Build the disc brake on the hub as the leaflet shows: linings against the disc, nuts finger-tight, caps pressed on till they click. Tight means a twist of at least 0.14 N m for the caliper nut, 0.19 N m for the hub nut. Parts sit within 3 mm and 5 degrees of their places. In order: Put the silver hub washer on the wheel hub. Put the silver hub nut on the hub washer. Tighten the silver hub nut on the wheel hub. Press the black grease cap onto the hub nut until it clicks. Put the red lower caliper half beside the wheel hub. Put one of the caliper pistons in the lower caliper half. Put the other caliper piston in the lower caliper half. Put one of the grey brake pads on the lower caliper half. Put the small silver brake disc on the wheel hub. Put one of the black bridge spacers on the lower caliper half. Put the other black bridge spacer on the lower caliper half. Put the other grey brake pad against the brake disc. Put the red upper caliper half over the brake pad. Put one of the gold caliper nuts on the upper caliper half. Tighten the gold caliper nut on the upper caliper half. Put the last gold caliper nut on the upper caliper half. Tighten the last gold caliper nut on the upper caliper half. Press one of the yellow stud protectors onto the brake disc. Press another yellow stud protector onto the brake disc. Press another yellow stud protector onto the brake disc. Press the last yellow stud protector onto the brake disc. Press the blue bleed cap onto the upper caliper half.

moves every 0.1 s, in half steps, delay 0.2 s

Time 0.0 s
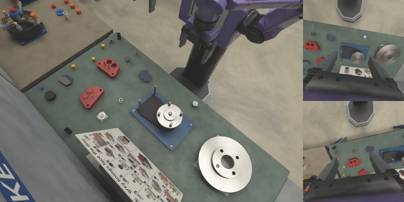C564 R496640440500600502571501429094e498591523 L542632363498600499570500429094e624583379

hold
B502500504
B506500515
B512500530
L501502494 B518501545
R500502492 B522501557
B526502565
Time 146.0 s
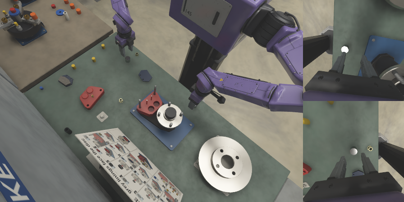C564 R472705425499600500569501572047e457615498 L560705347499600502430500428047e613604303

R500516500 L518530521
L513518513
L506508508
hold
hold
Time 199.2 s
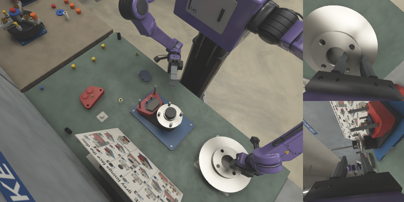C564 R530685365490498401500600498040e486619407 L602709273499600499590500457040e653606320

Le497504497
Le495504497
Le497504497
L497514503498500502518e497504497
R498496500 Le497504497
R498492498500500500504 L501516504
R500480490 L502506500
R503470486502500500500
R502464482505504497500
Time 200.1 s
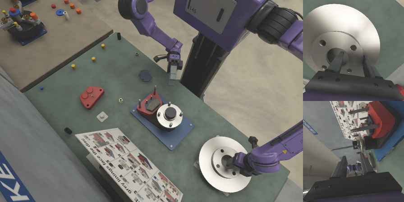C564 R529685365489498401500600498044e486618407 L601711273499600498590500457058e652606319

R500464482508506494503
R494468482513512487500 L502496502
R491474486519516482504 L500492500
R491480488523520479500 L500484500e514510509
R490486490526522477503 L500476500e520516513
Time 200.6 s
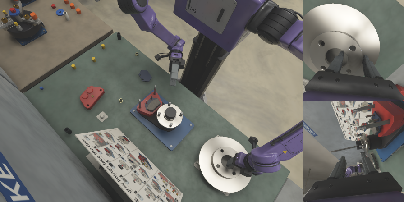C564 R529678362485505401505600504051e485608407 L602711274499600498590500457058e653607319

R490486490526522475500 L500466502e530530521
R490488490526522475504 L500460502502500500505e536550529
R490488491529522474500 L500456500e536560531
R490488491529522474504 L500458498500502498500
R490486491529522474500 L503462497500506498500
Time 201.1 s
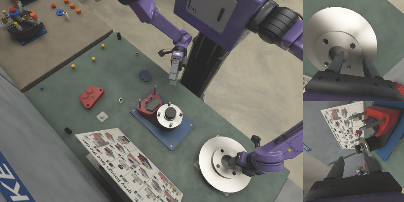C564 R528675359473526407524595520058e482600410 L602705274498600498590501457063e659614324

R490488491526522475503 L503468497500514498505
R491490496528522476500 L503478497500524500500
R492492498528524476504 L501486496500534500500
R493494503529524474500 L501492496500542500500
R496496507527524473503 L501496494500546500504
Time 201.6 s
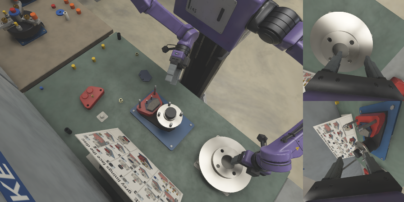C564 R526673358466549420544583532069e479594415 L602698273498600498586500449068e662620327

R495498511527522473500 L501500494500548500500
R496500516528522476503 L501500494500548500500
R496502516528522476500e483498519 L501500494498550500500
R498502516528522476503e483502519 L501500494498550500504
R498500516529522474500e481504518 L501500494500550500500e497492495
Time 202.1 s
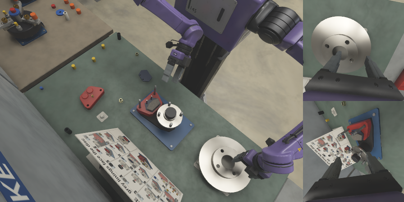C564 R525672360465570438565566538075e476591419 L602698271498600499564501423072e661619326

R498500516529522474503e484502517 L501498494500550500500e495486493
R498500516527524473500e486500515 L501498494500550500500e495484493
R500500518527524473504e487502513 L501500496500550500505e497492495
R500498518529524474500e487504513 L499500496500548500500e495492495
R500498518529522474503e487506513 L499498494500548500500
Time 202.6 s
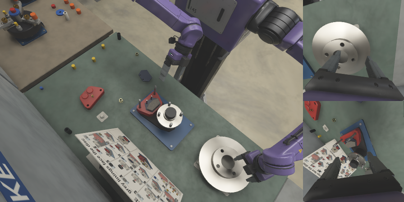C564 R525672363471587459581545537085e472592423 L602698270498600499532500405081e661617326

R500498516528522476500e489508512 L501500494500550500500
R498498516528522476503 L501500494500550500504e495490495
R500496516528522476500 L501500494500550500500
R500496516528522476500 L501498494498548500500
R500496516526520477500 L501500494498548500500
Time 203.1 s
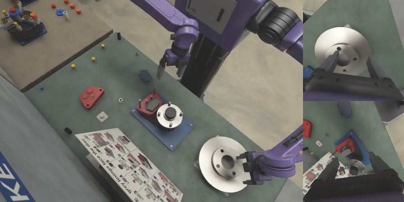C564 R525671367483597482593521529091e470593425 L601698269498600501496500400085e660615324

R501496515521518478503 L501500496500548500504
R502496511516514485500 L501500496500550500500
R500498508510510490500 L501500496500550500503
L501500494500550500500
R500500502503502497500 L501500494500548500500
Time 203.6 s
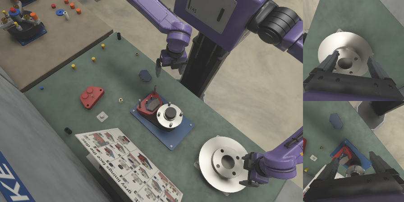C564 R525671370497600499598503519094e469594427 L601698268498600501461500408092e659613324

Re498508502 L501500494500546500500
L501500496500540500500
L500500498500530500500
L500500498500520500500
L500500500
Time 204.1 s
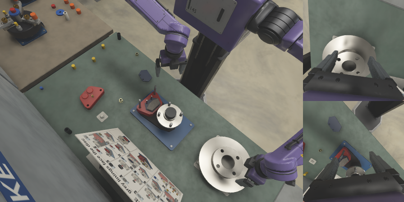C564 R525670370499600501599501517094e468595427 L601698267498600502433500425092e658612323

hold
hold
hold
L498500500
L496500501 B500500501
B501500503
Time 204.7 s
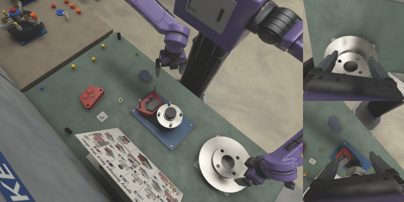C564 R525670370499600501599501517094e468595427 L601698267498600502429500430092e657611323

R502498498 L498498502500502500500 B501500505
R505500497 L496500501 B502500507
R505500497500498500500 L493500503 B502500508
R505500497 L489500502500502500500 B502500509
R503500497 L485500503500504500500 B502500510
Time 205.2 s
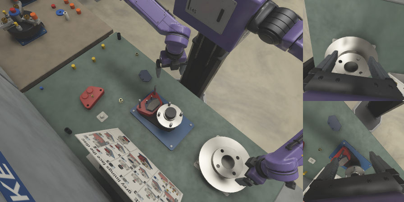C564 R526670369499600501598501519094e468595424 L603698267498600502429500429092e658610323

R505498497500498500500 L481498502 B503500512
L477498503500506500500 B504500513
R503500497 L473500502500506500500 B504500514
R503500497500498500500 L469500501500506500500 B504500515
R505500497 L467500503500506500500 B504500517
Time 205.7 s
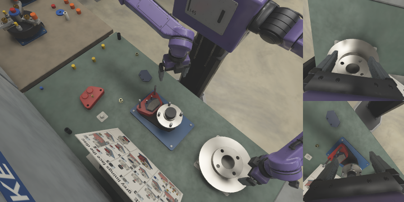C564 R529670364499600501597501524094e468595417 L605698268499600502430500428092e658605322

R504500499500498500500 L465498502500508500500 B504500518
R504500499 L460498503500508500500 B505500519
L456500502500508500500 B505500520
R502500498500498500500 L452500501500510500500 B505500521
R502500498 L451500501500510502500 B506500521
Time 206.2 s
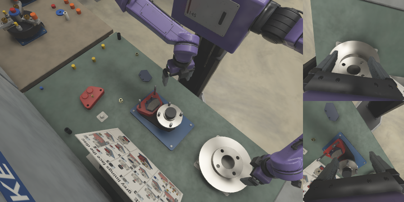C564 R533670359499600501595501532094e469595406 L608698268499600502431500427092e657600322

L450500503500512502500 B506500522
R502500498 L448500502500512500500 B506500523
L446500502500510500500 B506500523
R502500498 L442498501500510500500 B506500523
L440500501500512502500 B506500524
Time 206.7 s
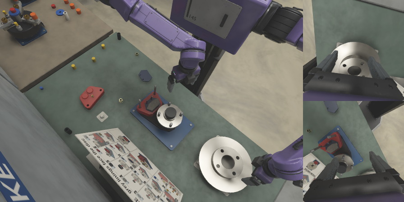C564 R538670352499600501592501540094e470595394 L609698268499600501432500427092e656597321

R502500500500498500500 L440498503500512502500 B506500525
R502500500 L440500503500512500500 B506500525
L440500503500512500500 B507500525
L438500500500512500500 B507500525
L436500500500514500500e463500481 B506500525
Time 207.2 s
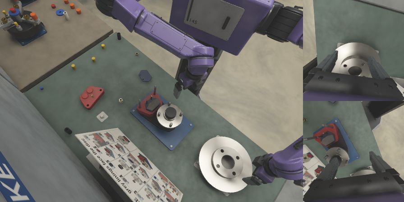C564 R544670346498600500587501549094e473595381 L610698269499600501433500426092e656595321

L436498500500514500500 B506500524
L436498502500514502500 B506500524
L436500502500512502500 B506500524
L438500500500512500500 B506500524
L438500500500512500500 B506500523
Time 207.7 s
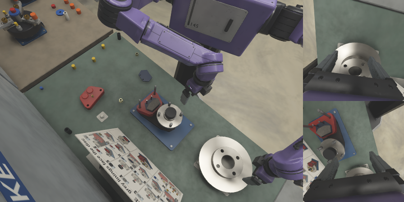C564 R550670341498600500582501557094e476595369 L610698269499600501432500427092e655595321

R498500500 L438500500500512500500 B506500522
R498500502500502500500 L440500501500512500500 B506500521
L441498499500512500500 B506500521
R498500502 L445498500500512502500 B505500520
L447500500500510502500 B505500519
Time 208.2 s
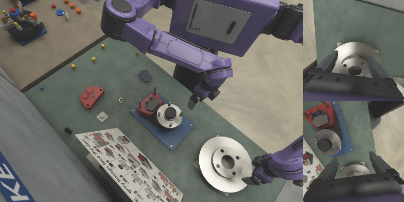C564 R556670336498600500577501563094e480595358 L609698268499600502432501427092e654594321

R496498501 L449500500500510502500 B504500518
Re494506501 L449500499500510500500 B504500517
R496500501500502500500 L451498499500510500500e472506487 B504500516
R496500501 L453498499500510500500e474508488 B504500514
R494500501 L457500498500508500500 B504500513
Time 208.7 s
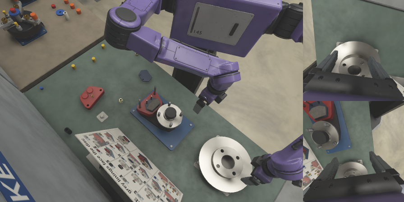C564 R561670333498600500573501568094e483595350 L608698268499600502431500427092e653595321

R496500501500502500500 L459500499500508500500 B503500512
R496500501 L465500500500506500500 B503500511
R496500501 L467500501500506500500 B502500509
R494500501 L470498497498506500500 B502500507
R494500501500502500500 L474500498 B502500506
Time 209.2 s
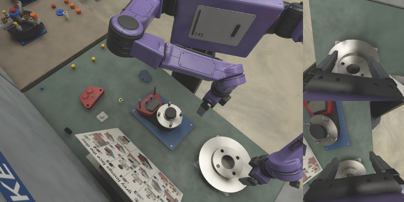C564 R563670330498600500571501571094e484595345 L606698268499600502431501428092e652596321

R494500501 L476500497500504500500 B501500505
L482500498500504500500
R496500501500502500500 L486498499 B500500501
R495498503 L488498499
R494500501 L490500500500502500500
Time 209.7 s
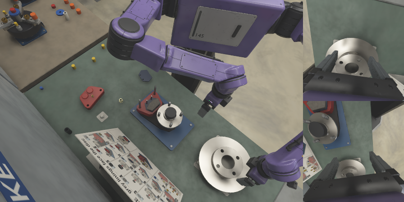C564 R564670330498600500570501571094e485595343 L603698267499600502429500429092e650596320

R496500501500502500500
hold
L498500500
R500500500
hold
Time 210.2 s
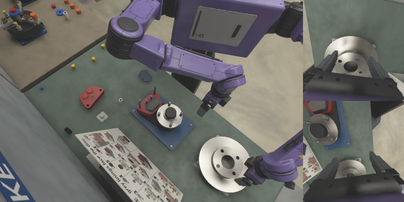C564 R563670330498600500571501570094e484595344 L602698267499600502429500430092e649596320

hold
R501502494
R505508487
R512516474
R518526459
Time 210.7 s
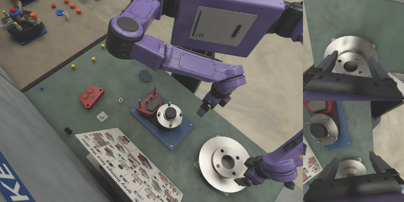C564 R563671329498600500571501570094e484595343 L601698267499600502429500430092e648596320

R523538444
R526544430e539544482
R530548423e543550481
R531546421e549550483
R531546421e553546485
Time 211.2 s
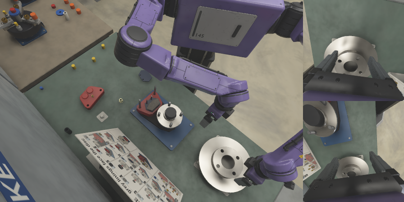C564 R568678317498600501571501570094e491602340 L601698267499600502429500430092e649596320

R528550422e552548489
R527552426e556550490 L500502500
R528556431e561552495 L500504500
R526558438e558550499 L500508500
R526558449e555548502 L500512500
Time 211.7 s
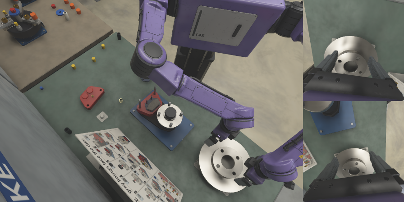C564 R574689301498600501571501570094e503612338 L601698267499600502429500430092e648597320

R523558462e548546505 L500520500
R519556472 L500524498
R513550480 L500526498
R509544486 L502528500
R506536491 L502528500
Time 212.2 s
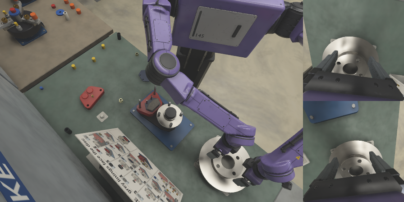C564 R578701293498600501571501570094e514621338 L601702267499600502429500430092e647599319

R503532495 L502528500
R500528498 L500528500
R500528500 L500526500
R500524500 L498524500
R500522498 L500522502
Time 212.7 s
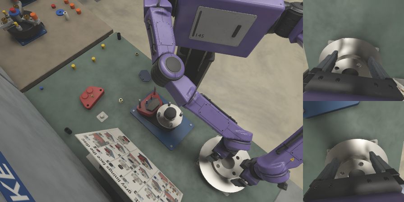C564 R579708292498600500571501570094e517625339 L602708267499600502429501430092e646603318

R500516498 L500516500
L500510500
R500504500 L500506500
hold
hold
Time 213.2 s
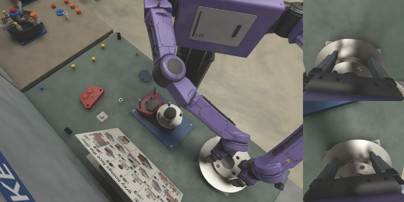C564 R579711292498600500571501570094e518627340 L602712267499600502429500430092e645605318

hold
R502500498 L498500502
R505500497 L497500505
R505500495 L494500507
R506500493 L494500507
R506500493 L493498505
R505500495 L493500505
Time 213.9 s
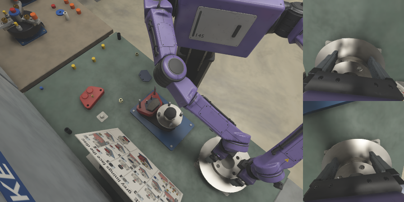C564 R580711291498600500571501570094e520628340 L601712268499600502429500430092e645604318

R505500495 L493500505
L493500505
hold
hold
R505500495498500500496 L493500505502500502496
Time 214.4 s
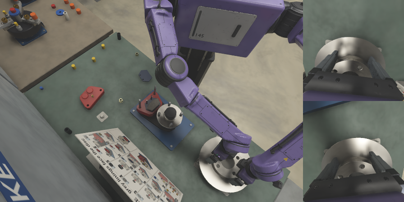C564 R580711291498600500571501570094e521628340 L601712268500600501429500430093e644604318

hold
L492500506502500502496
L492500506502500502505
hold
R505500495498500498505 L490500506502500500505
hold
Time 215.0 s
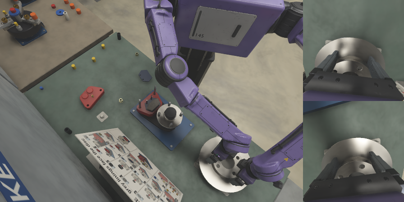C564 R580711291498600500571501570094e520628340 L601712268499600501429500430090e645604318

hold
L490500508502502502500
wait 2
L490500508502502502505
R507500495500500500490 L490500508502502502490
R508500494
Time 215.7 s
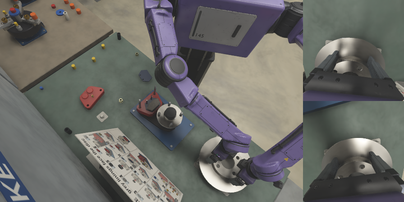C564 R580711291498600500571501570093e520628340 L601712268499600501429500429089e645604318

R510500492498500498490 L486500509502504500490
R510500492498500498490 L485500511502504502490
R512500491498502498490 L483502512502502502490
R512500491498502498500 L482502514503502505490
L480502516503502505490
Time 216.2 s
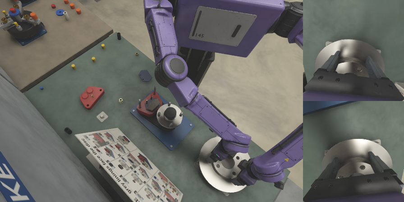C564 R579711291497600501570501571088e520628340 L602712267500600500429501429077e644604318

L479502518503502505460
L478502517503502503460
L472502524505502503460
R500500500500500500500 L500500500500500500464
hold
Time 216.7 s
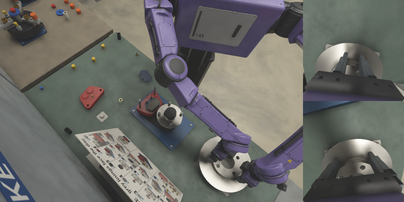C564 R579711291497600501570501571088e520628340 L604711265500600499430500429018e645604318

R500500498500500500490 L498502502500500500500
R505500497498504500490
R507500497498504498490
R508500494498504498460
R508500494500502500460
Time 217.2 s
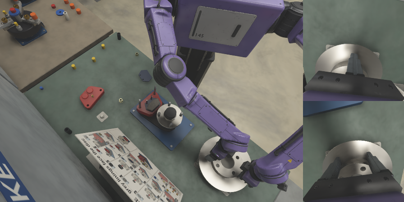C564 R578711292497600501569502572078e519627340 L604711265501600499430500429000e645604318

R511500488500502498460 L490502506
R515498489500500498460 L490502510
hold
R515498489
R515498489498502498540 L483502512503502503540
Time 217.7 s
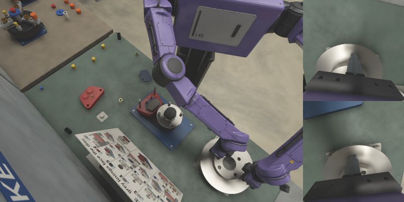C564 R577711293496600502569501572000e518627340 L606711263501600498430500429000e646604318

R515498489498502498540 L483502512503502503540
R515498489498502498540 L479502512503500505540
R504498482497500497540 L477504509503502503540
R502498484498500498540 L475502509503504503540
R496500483498498500526 L474502506502504500514
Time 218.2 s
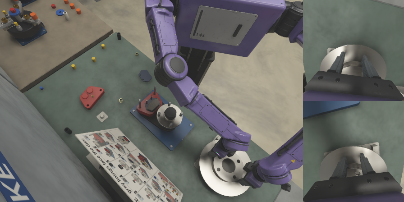C564 R579711294497600502570501571068e519627340 L607711264501600498431499428080e646604318

L478502507502506500500
R499500494 L484502507
hold
R502500498 L491502510
hold
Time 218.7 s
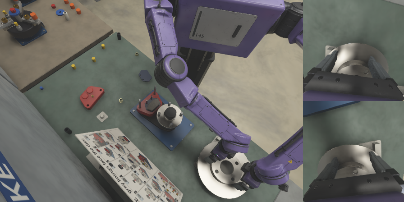C564 R578711291496600501571502571094e520627340 L605711264501600498431499427094e645604318

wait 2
R502500498498498498500 L490502508
R500500498 L490502508503506503500
R499500494499498496500 L487502503
R496498489499500496500 L484502498505506503500
R494500482497500495500 L481502494505506503500
